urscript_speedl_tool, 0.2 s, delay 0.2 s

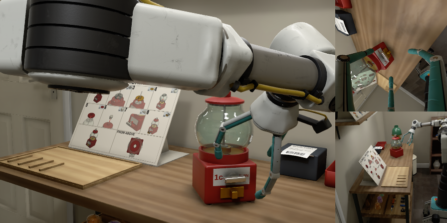R 170 232 766, -11 79 60, -78 30 -54, 117, tips 0 -65 200, 55 32 200, -56 32 200. Base. Camera 359, 0 15 99, 100 0 0

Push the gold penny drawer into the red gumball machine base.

speedl(in_tool([0.015, 0.025, 0.095, 0.00, 0.00, 0.00]), a=5)
rq_move(120)
set_thumb([0.000, 0.040, 0.000])
set_index([-0.028, -0.017, 0.000])
set_middle([0.031, -0.018, 0.000])
set_base([0.000, 0.000, 0.00])
